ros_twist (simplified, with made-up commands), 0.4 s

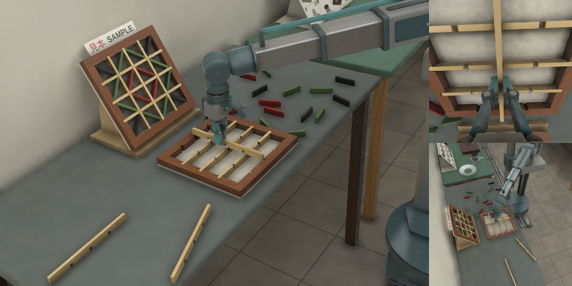R 596 -532 50, 0 -4 -100, 100 1 0, 7. Camera 1592 309 910, -63 -54 -56, -61 79 -9

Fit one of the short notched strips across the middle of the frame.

twist: {linear: {x: 0.002, y: 0.004, z: -0.011}, angular: {x: 0.05, y: 0.00, z: -0.01}}
gripper: {position: 0.000}
